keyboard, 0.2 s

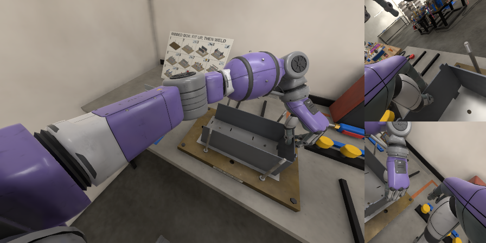R 415 180 119, 0 100 0, 24 0 97, 72, tips 15 -12 123, 16 105 124, 6 44 74, -10 40 66. L 341 322 225, 8 99 -9, -54 13 83, 0, tips 18 -41 123, 20 -55 125, 7 -49 125, -12 -42 118. Base. Camera 431, 0 71 70, 100 0 0

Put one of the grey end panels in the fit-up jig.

R> x1 L> f5 ring 1 2 -1
